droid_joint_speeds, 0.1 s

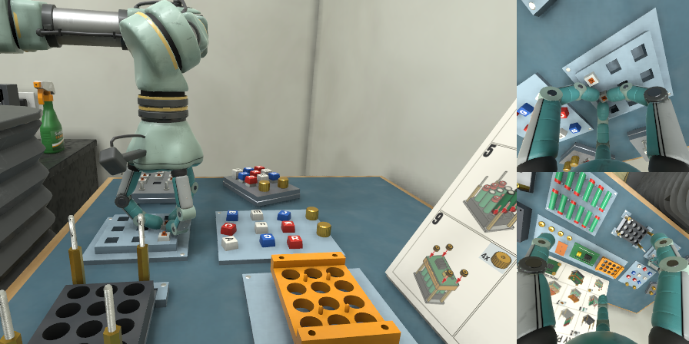R joints 121 53 -90 105 -119 140 92, 419 -293 1076, 0 0 -100, 0 100 0, 142, tips 0 -82 147, 71 41 147, -71 41 147. L joints 92 16 -98 112 -122 99 -114, 405 8 816, 0 0 -100, -100 0 0, 13, tips 0 15 132, 13 -7 132, -13 -7 133. Torso joints 259. Camera 456 -429 1025, 15 95 -28, 99 -15 4

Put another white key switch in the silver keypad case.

[0.00, 0.00, 0.00, 0.00, 0.00, 0.00, 0.00, 0.00, 0.000, 0.000, 0.000, 0.000, 0.000, 0.000, 0.000, 0.000, 0.000, 0.14, 0.04, 0.08, 0.05, 0.13, 0.08, -0.04, 1.00, 0.000, 0.000, 0.000, 0.000, 0.000, 0.000, 0.000, 0.000, 0.000, 0.000]
